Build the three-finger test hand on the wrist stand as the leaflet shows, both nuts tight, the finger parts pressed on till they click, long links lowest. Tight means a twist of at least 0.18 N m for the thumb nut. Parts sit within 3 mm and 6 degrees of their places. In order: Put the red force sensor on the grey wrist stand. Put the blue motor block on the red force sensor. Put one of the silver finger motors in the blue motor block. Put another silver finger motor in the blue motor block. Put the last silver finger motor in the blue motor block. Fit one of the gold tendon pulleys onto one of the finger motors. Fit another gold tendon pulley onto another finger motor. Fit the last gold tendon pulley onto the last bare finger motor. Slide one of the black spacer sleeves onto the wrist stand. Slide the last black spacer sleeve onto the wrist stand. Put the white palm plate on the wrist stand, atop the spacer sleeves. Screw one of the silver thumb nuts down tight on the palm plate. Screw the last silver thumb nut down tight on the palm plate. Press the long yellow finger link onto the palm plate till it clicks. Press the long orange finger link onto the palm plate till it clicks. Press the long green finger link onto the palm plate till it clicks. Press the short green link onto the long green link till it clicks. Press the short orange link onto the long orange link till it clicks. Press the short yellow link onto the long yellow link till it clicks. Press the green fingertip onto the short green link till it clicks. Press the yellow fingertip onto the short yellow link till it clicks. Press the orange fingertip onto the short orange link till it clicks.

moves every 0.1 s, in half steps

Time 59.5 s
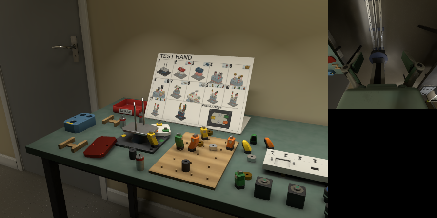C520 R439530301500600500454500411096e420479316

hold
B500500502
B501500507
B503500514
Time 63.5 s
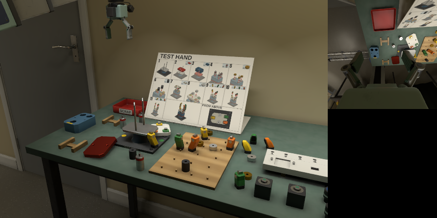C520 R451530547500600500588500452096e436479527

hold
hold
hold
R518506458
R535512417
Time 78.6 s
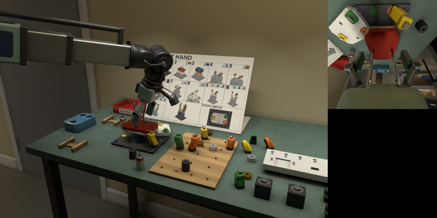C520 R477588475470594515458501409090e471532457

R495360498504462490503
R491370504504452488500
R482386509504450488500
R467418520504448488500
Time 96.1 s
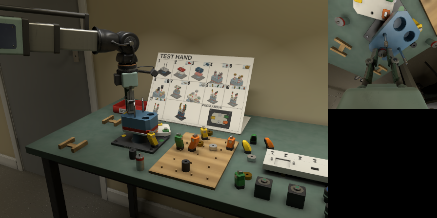C520 R467583480500600499532499405023e445522467

hold
R500506500
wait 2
R500502500
R502500499500500500514
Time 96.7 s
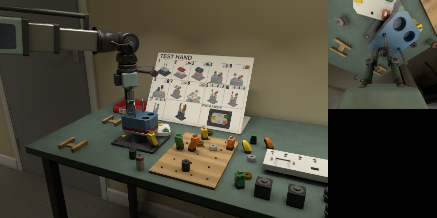C520 R467583480500600500532500405023e446522467

R501500497500500500509
hold
hold
hold
hold
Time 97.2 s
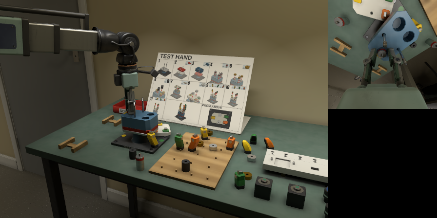C520 R467583480500600500532500405032e446522467

R500464500
R500428500
R501400493500502500500
R503400481500504500500
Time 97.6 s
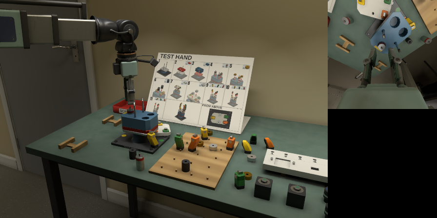C520 R467571479500600500531500405032e445515466

R507418469500506500500
R508440456500506500507
R511468442500508500500
R513490426498510501500
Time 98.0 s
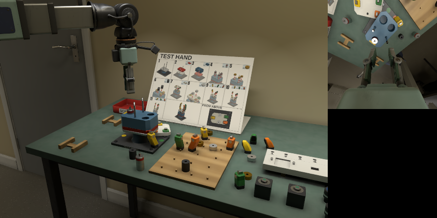C520 R469561471500600500527500404037e446505461

R518516413498514501500
R522534400500516500500
R525550391500518500500
R524558384500518500500
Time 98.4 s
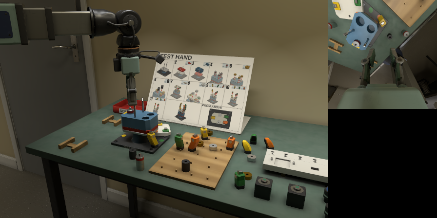C520 R472567454500600500518500402039e449508447

R524562384500518500500
R522564390500516500500
R519568404497514499500
R516572422497512499500
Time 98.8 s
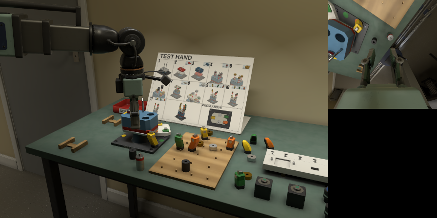C520 R476578436499600500509500400039e452517431

R512574450
R508570471
R505558487500502500500
R503546492
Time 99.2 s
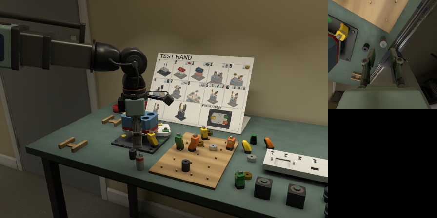C520 R477590431500600500506500400039e453528426

R502528495
hold
hold
hold
R504520498
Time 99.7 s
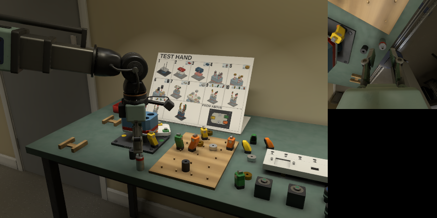C520 R477592430499600500506500400039e453530425

R507540495499500498500
R507548495
R503540497
R502524499
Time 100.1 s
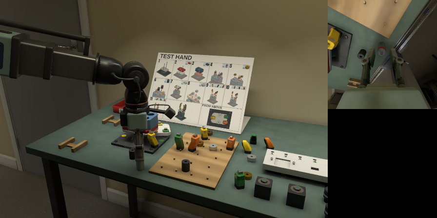C520 R478599429500600499506499400039e454536425

hold
hold
R500500500500500500461
hold
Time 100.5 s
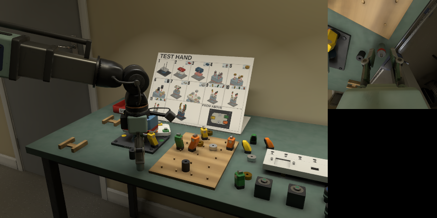C520 R478601429500600499506499400039e454537425

hold
hold
hold
hold
R500470500
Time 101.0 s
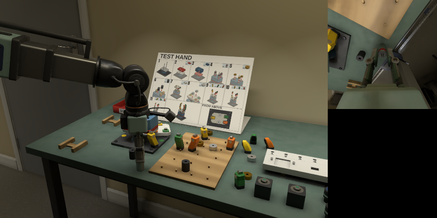C520 R478601429500600499506499400023e454537425

R501440502500498500500
R502408514500496500500
R500398532500494500500
R502398558500490500500
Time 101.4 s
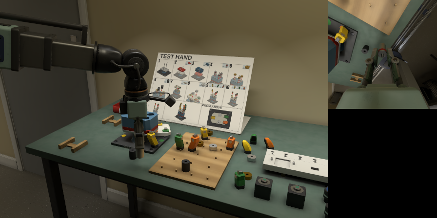C520 R479588431500600499507499400023e454527426

R501408582500484500500
R504420606501480502500
R507430624501476502500
R509440633501476502500
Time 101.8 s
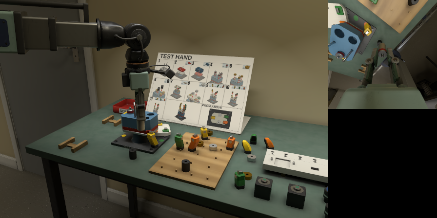C520 R479573448500600499518499402023e455514440

R508454626502476499500
R507482597502482499500
R506510562502488499500
R503524533
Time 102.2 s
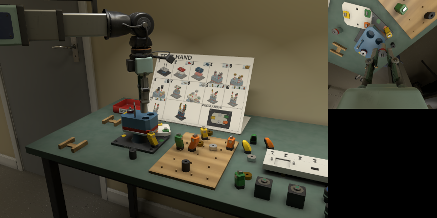C520 R481568466500600499529499404023e457511455

R501524519500496500500
hold
hold
R500502500
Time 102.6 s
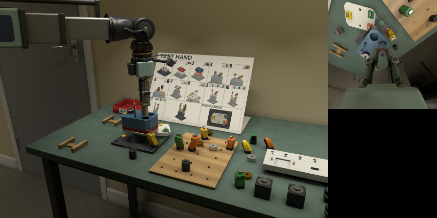C520 R481572468500600499531499405023e458513457

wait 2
R500502500
R500506500
R500512500
R498514501
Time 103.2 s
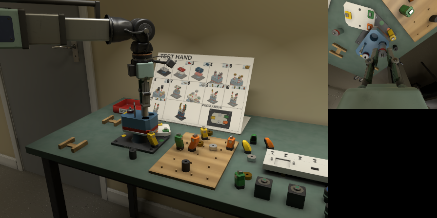C520 R481573468500600499531499405023e458514457

R498514501
R500512500
R500512500
R500512500
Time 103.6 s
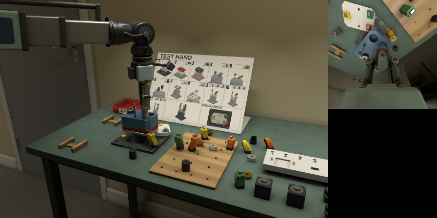C520 R481575468501600499531499405023e458516457

hold
hold
hold
R500520500
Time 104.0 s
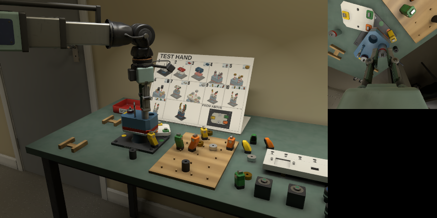C520 R481576468501600499531499405023e458517458

R501536502
R503542501
R502532499
R502518499
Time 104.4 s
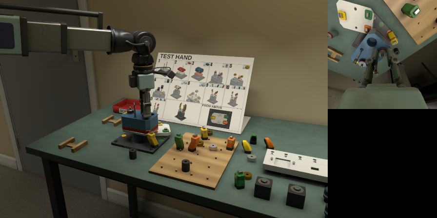C520 R481582468500600499531499405023e458522458

hold
R500506500
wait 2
R500504500
R501502497501500502514
R501502497501500502509
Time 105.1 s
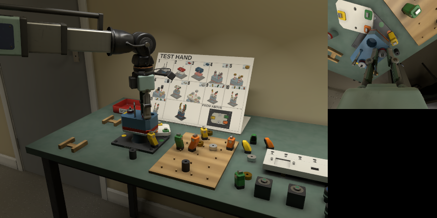C520 R481582468500600499531500405023e458522457

hold
hold
R500498500
hold
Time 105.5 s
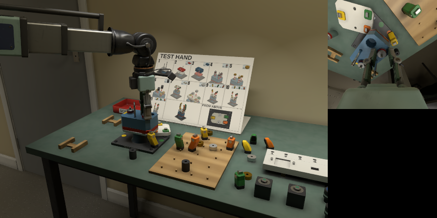C520 R481582468500600500531500405032e459522457

hold
hold
R497460499
R496420500500496500500
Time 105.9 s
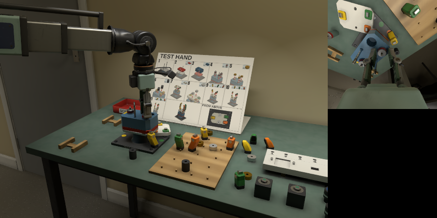C520 R481579468500600500531500405032e459521457

R491392510500488500500
R491396530500478500500
R487424568500472500500
R484458604500468500500
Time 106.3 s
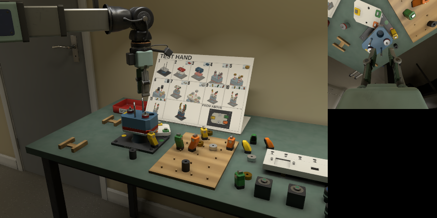C520 R479563474500600500542500409032e457507461

R480498625500468500500
R480532631500468500500
R480562625500468500500
R480580620500466500500
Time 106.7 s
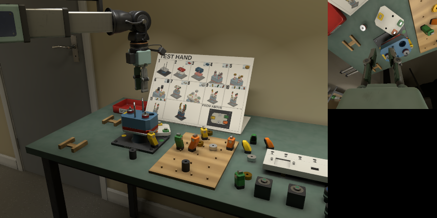C520 R476569496500600499559499419032e455509480

R481594613502466499500
R484598604502468499507
R487594579502476499500
R490582554500484500500
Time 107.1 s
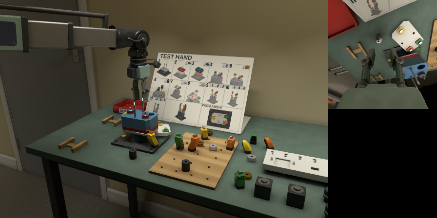C520 R473585513501600499572499431039e454523496

R493562531500490500500
R497544519
R499526509
hold
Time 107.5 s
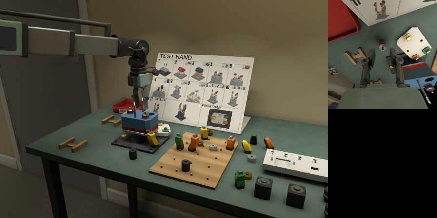C520 R473593516501600499574499433039e453531500

hold
hold
R501522497503500501500
R502542495
R503550497
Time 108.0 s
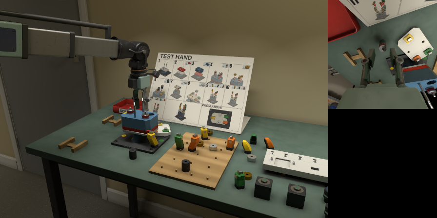C520 R473595515500600500574500433039e454534499

R502540499
R500522500
R500510500
hold
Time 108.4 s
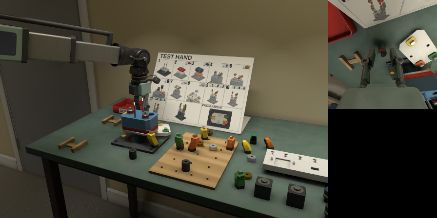C520 R473601515500600500574500433039e454539499

R500502500500500500461
R500500500
hold
hold
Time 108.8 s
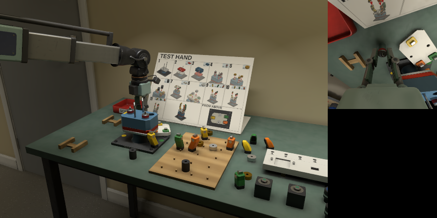C520 R473601515500600500574500433023e454539499

hold
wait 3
R500466500
R499428498
R503390490500496500500
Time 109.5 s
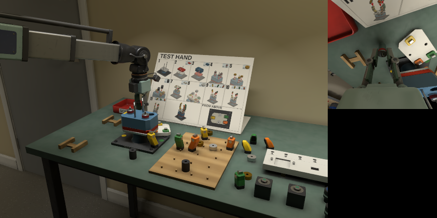C520 R473596515500600500574500433023e454535499

R505372476500492500500
R512372461500484500500
R515378446500478500500
R521392429500468500500
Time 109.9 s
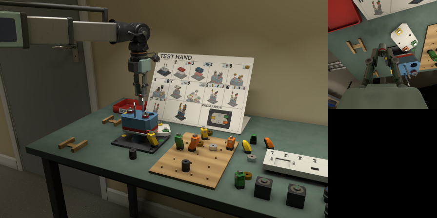C520 R475575510500600501579500439023e455516494

R526406414500460500500
R534420393498450501500
R540432380498444501500
R543448377497440499500
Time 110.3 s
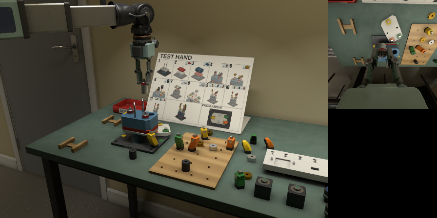C520 R480560493500600500593500463023e459503479

R540470387499440498500
R528512415499442498500
R516554448500448500500
R504582477498464501500
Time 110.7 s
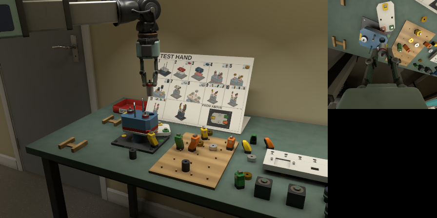C520 R485560477500600501600500496023e463503465

R500584494
R497564499
R498540501500498500500
hold
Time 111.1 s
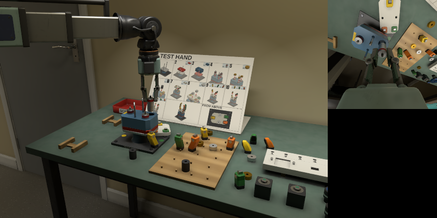C520 R485572476500600500600500504023e463513465

hold
hold
hold
R500502500
R500506500
